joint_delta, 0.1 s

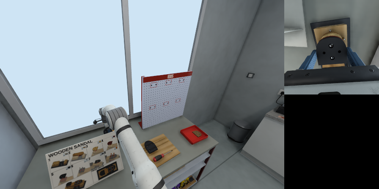R joints -10 59 62 0 59 -90, 750 124 139, 0 0 -100, 98 18 0, 76. Torso joints 560. Base. Camera 8 112 843, 82 -38 -43, -42 -91 0

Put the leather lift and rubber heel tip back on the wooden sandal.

R500502498500499500490
